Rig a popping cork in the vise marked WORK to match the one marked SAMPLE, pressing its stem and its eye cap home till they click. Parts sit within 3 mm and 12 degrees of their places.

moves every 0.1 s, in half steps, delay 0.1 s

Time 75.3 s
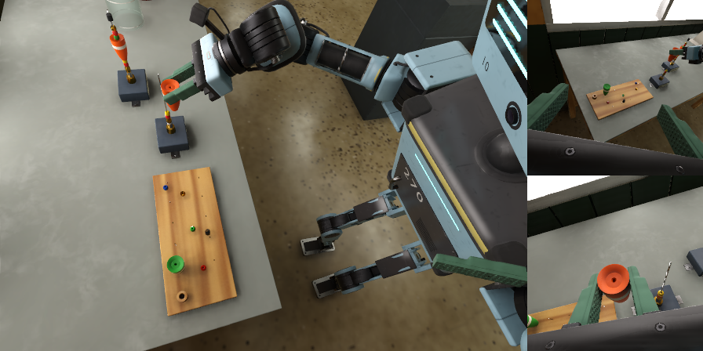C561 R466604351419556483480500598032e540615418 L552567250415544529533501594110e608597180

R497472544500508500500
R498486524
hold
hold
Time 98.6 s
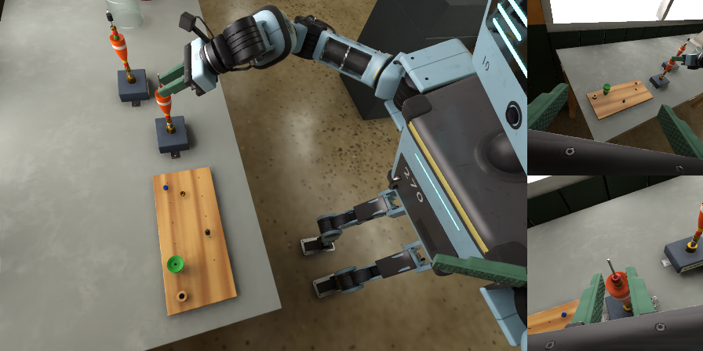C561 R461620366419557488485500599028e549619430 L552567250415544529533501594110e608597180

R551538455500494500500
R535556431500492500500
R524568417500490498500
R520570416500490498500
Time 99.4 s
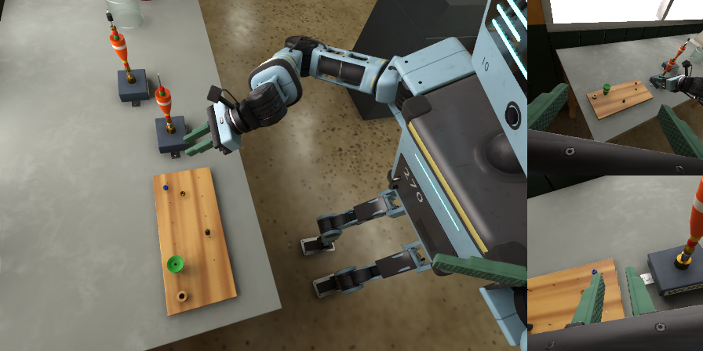C561 R476645337421558478474500596028e544633417 L552567251415544529533501595110e608597180

R517556432500492500500e489530458
R513544450500494498500
R507524472500496500500
R504510490500498500500
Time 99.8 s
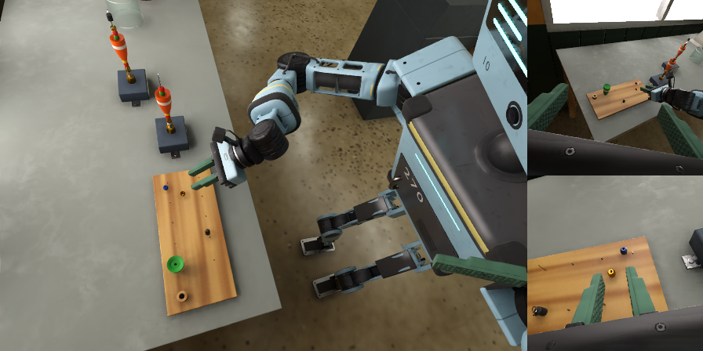C561 R479656323423559475469500595028e542638410 L552567250415544529533501594110e608597180

hold
hold
hold
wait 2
R500498502
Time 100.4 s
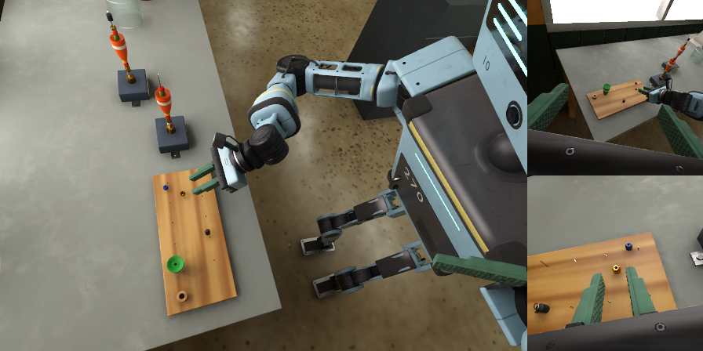C561 R479656323423559474468500595028e542638410 L552567250415544529533501594110e608597180

hold
hold
hold
R486512496
R474522491
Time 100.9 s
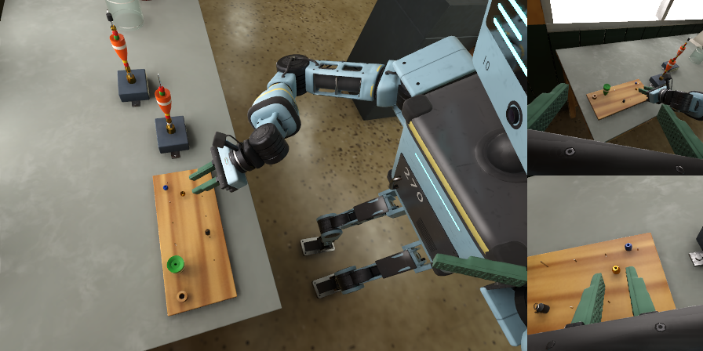C561 R479656323423559474468500595028e542638410 L552567250415544529533501594110e608597180

R470528489
R472526489
R478520492
R484514494
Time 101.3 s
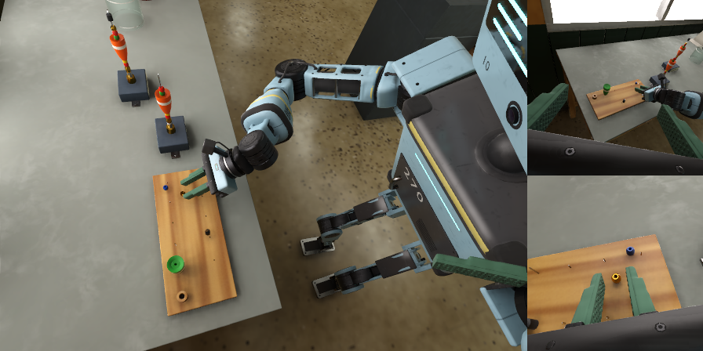C561 R472662321423559475468500595028e542640406 L552567250415544529533501595110e608597180

R490508498
R496504500
hold
R500500500500500500472
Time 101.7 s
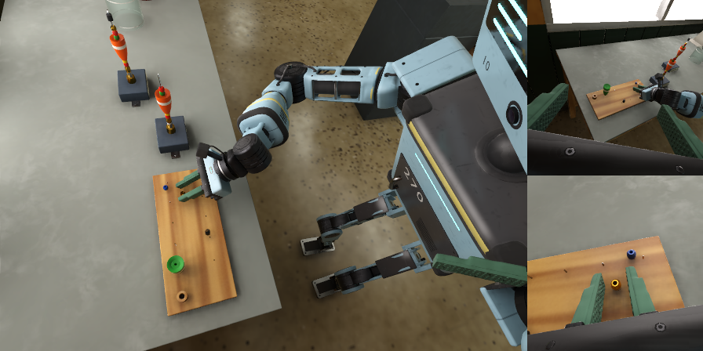C561 R471663320423559474468500595028e541641406 L552567251415544529533501594110e608597180

hold
hold
hold
R500498500
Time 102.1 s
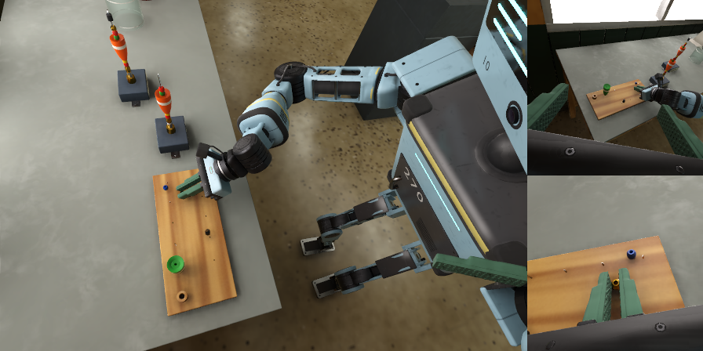C561 R471663320423559474468500595011e541641405 L552567250415544529533501594110e608597180

R500482500
R500464502
R498444520500502500500
R495430540500504500500
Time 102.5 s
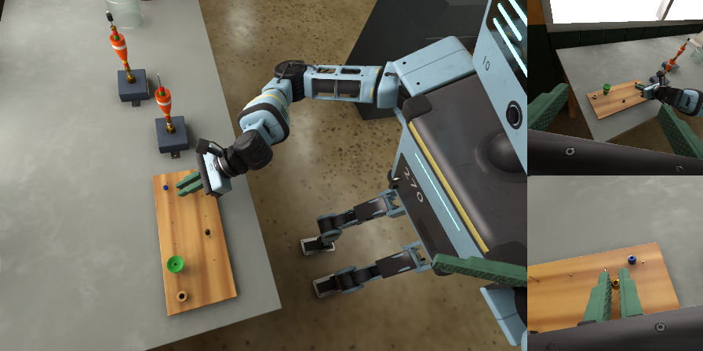C561 R471658321423559475468500595011e541639406 L552567250415544529533501594110e608597180

R495426558500506500500e501456540
R493424568500508500500
R491424572500508500500
R491424572500508500500
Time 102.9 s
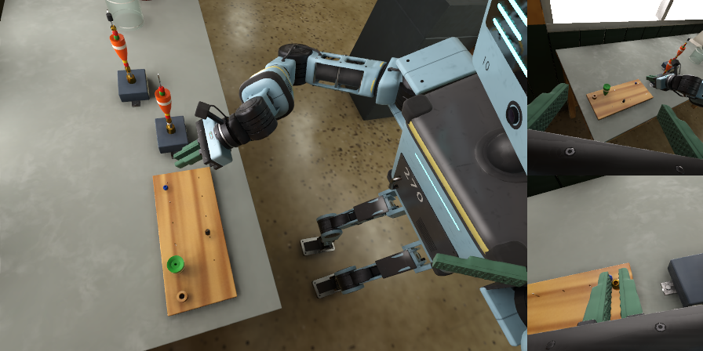C561 R469642334422558478473500596011e541631413 L552567251415544529533501594110e608597180

R492424574500508500500
R492422574500508500500
R492422576500508498500
R492422574500508500500
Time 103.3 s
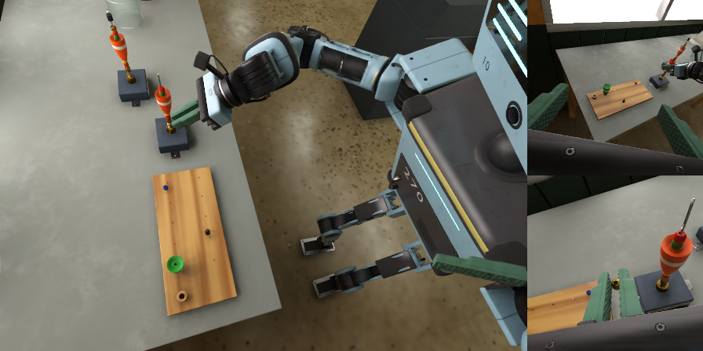C561 R468625350421558483479500598011e544623422 L552567251415544529533501594110e608597180

R493424572500508500500e515460530
R493430566500508500500e512462524
R495446552500506500500
R495464534
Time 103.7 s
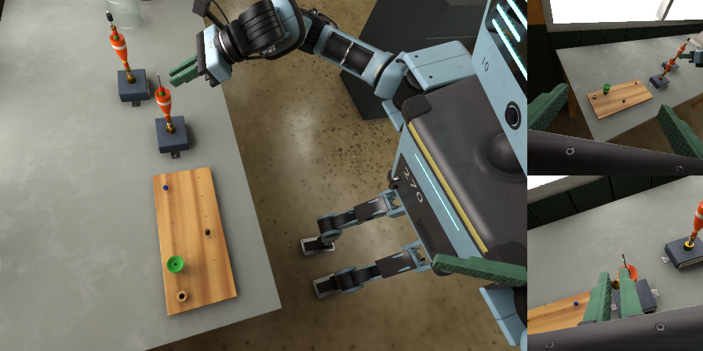C561 R466609365420558487484500599011e547615428 L552567251415544529533501594110e608597180

R496482516502502500500
hold
hold
R500502500
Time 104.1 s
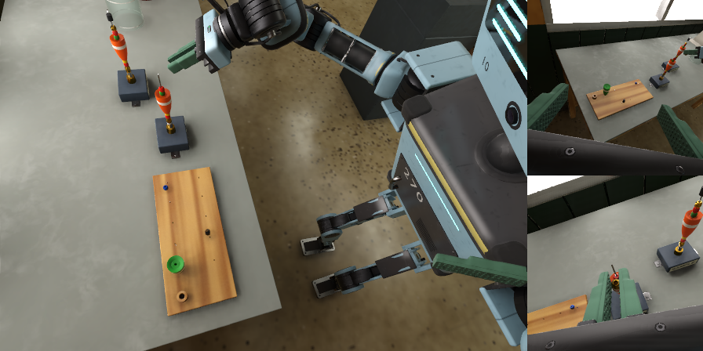C561 R466606368420559489486499599011e548612429 L552567250415544529533501594110e608597180

hold
hold
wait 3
R488502496
R476502493
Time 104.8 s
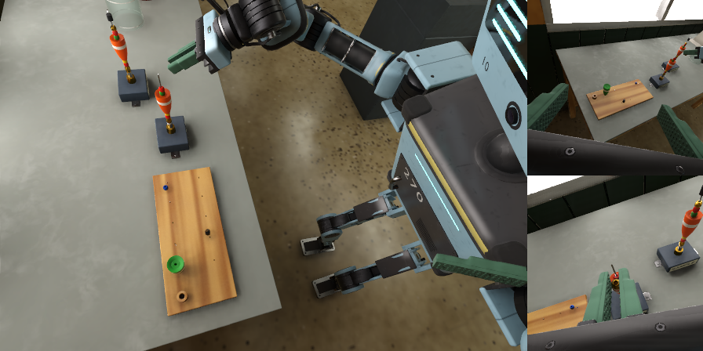C561 R466606368420559489486500599011e548613429 L552567250415544529533501594110e608597180

R468500491
R468500493
R476502495
R484504496
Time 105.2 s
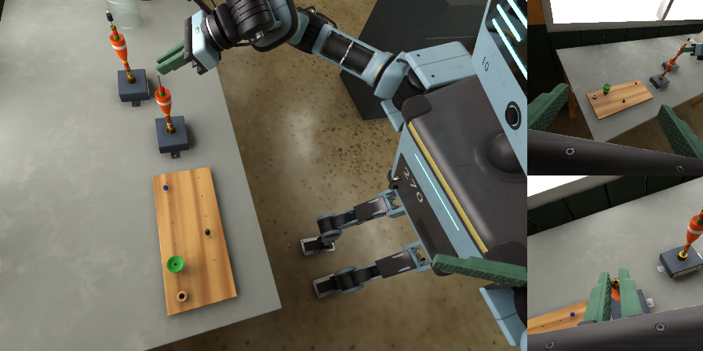C561 R459606367420559489486500599011e545613425 L552567250415544529533501595110e608597180

R490506498
R496508498
R498510498
R500512500
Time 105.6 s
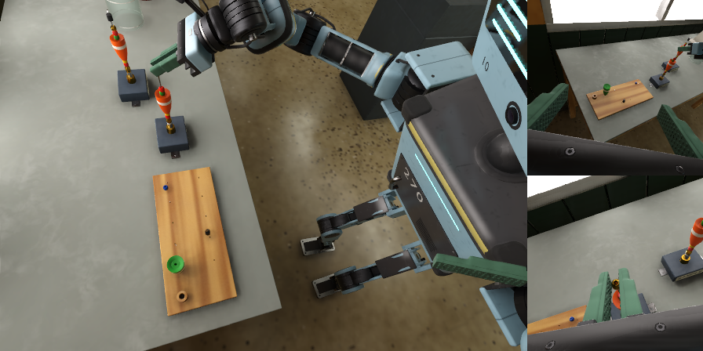C561 R457608366420559489486500599011e544614424 L552567251415544529533501594110e608597180

hold
hold
R500500500
hold
R500504500
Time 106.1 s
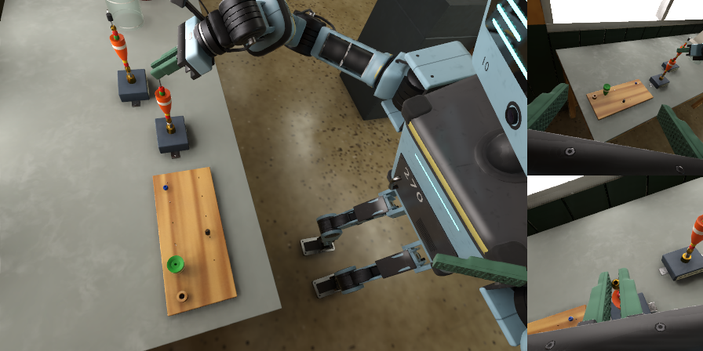C561 R457609366420559489486500599011e544614425 L552567250415544529533501594110e608597180

R500520500
R500534500
R500536500
R500530500
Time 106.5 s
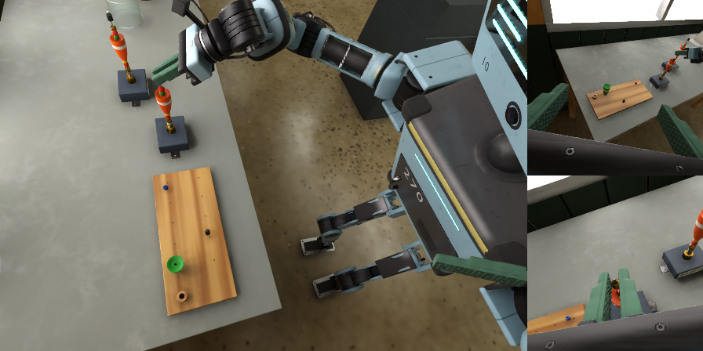C561 R457615366420559489486499599011e545617426 L552567251415544529533501594110e608597180

R500516500
R500506500
hold
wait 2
R500500500500500500517
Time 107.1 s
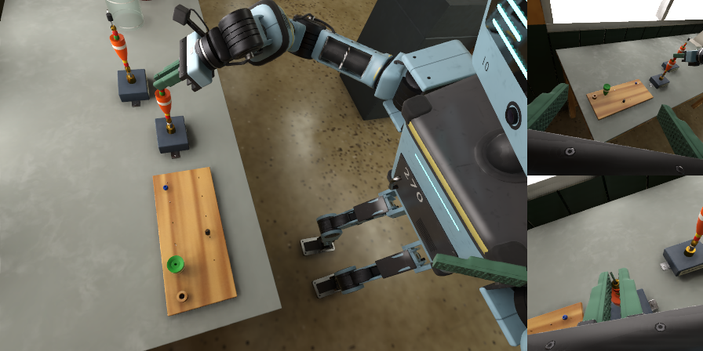C561 R457617366420559489486500599011e546617426 L552567250415544529533501594110e608597180

hold
hold
hold
R504500500
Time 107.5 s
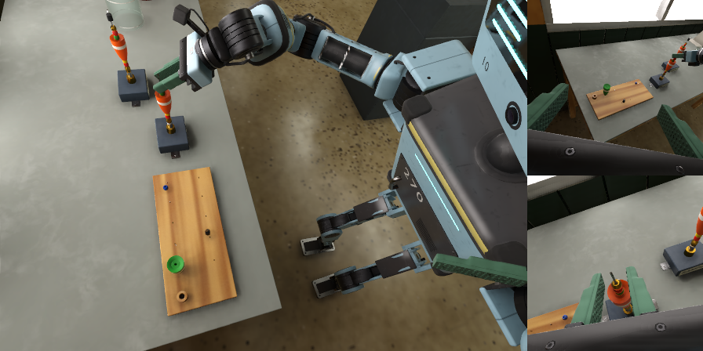C561 R457617366420559489486500599028e546617426 L552567250415544529533501594110e608597180

R522498504
R540500503
R554506493500494500500
R558516477500486500500
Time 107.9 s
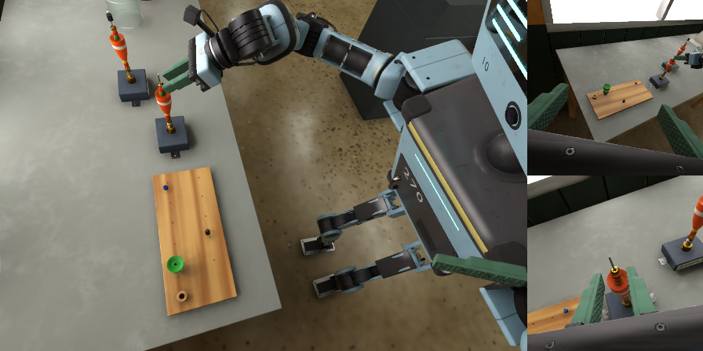C561 R465618366420558487484499599028e549618430 L552567251415544529533501594110e608597180

R547528455500476500500
R535540435500468498500e508510506
R526546425500464498500e502510500
R524546423500462500500e498518494
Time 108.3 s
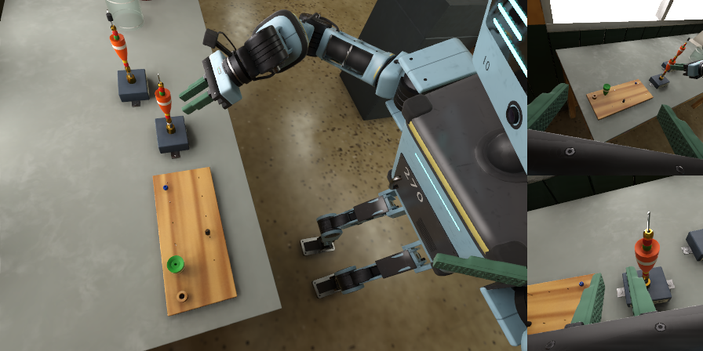C561 R472624355424559473466499594028e551619432 L552567251415544529533501594110e608597180

R526546423500462500500e496524490
R526544425500462500500e494522486
R528544423500462498500e492522484
R530544423500464498500e490522480
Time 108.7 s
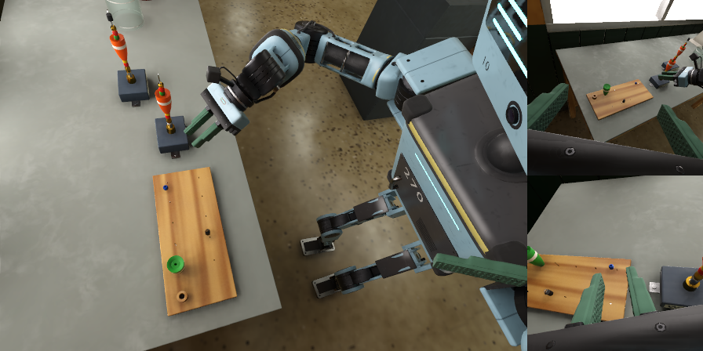C561 R478634339434559453441499581028e550623430 L552567251415544529533501594110e608597180

R530542425500464500500e488520478
R528544427500464500500
R528544427500464500500
R528542427498464500500
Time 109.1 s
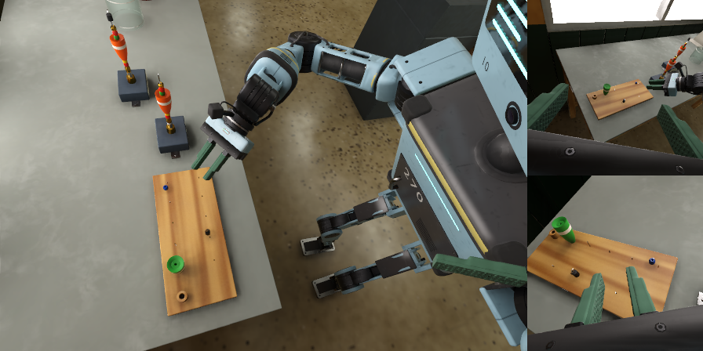C561 R485643322450559437422499562028e547628425 L552567250415544529533501595110e608597180

R531546429500462498500
R531546433500464500500
R525536443500472500500
R517526460500480500500
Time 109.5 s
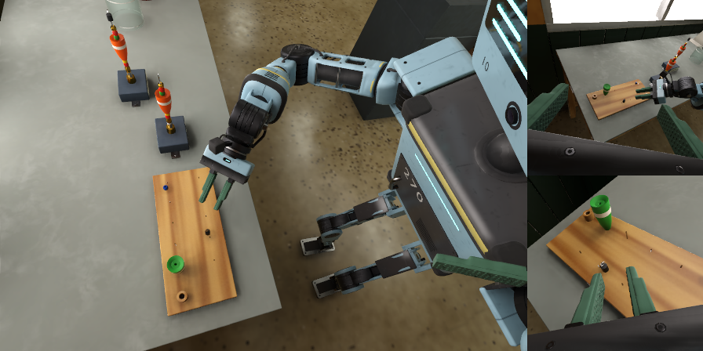C561 R491653307469559426408500539028e544633417 L552567250415544529533501595110e608597180

R510512480500488500500
R504504494
hold
hold
R496510488
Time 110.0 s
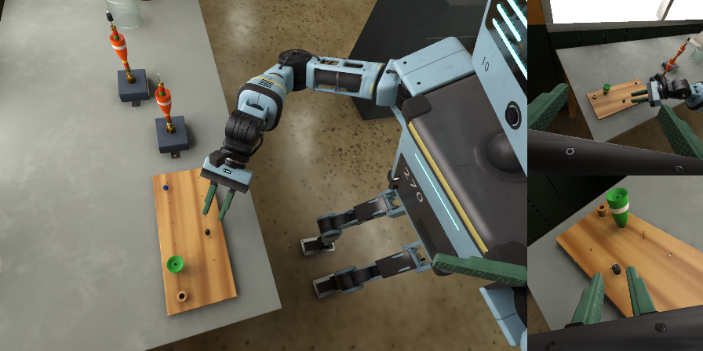C561 R493655303474559424405500532028e542635413 L552567251415544529533501594110e608597180

R492522476
R491528468
R491526468
R492520476
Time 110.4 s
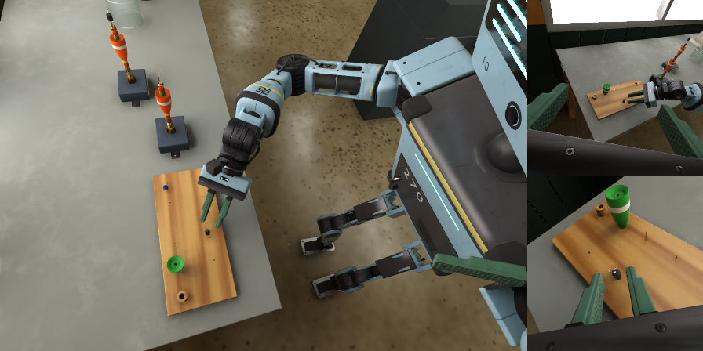C561 R492659299474560424405500532028e541637409 L552567250415544529533501595110e608597180

R494514486
R498508492
R498506496
hold
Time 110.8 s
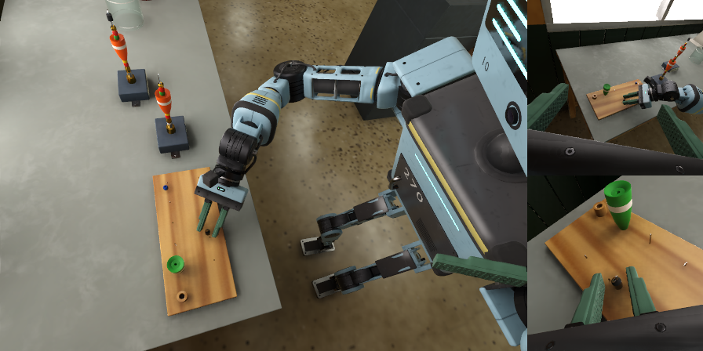C561 R490663295474559424405500532028e540639405 L552567250415544529533501594110e608597180

hold
R500498500500500500472
hold
hold
